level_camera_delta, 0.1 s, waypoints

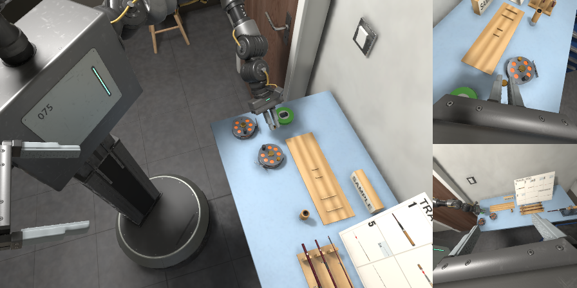R -233 369 149, 77 58 27, 33 1 -95, 110. L 126 900 573, 32 77 -55, -87 1 -49, 12. Base. Camera 999, -8 87 49, 100 9 0

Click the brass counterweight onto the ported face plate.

R499500500 L476503518500489500488 B500500500
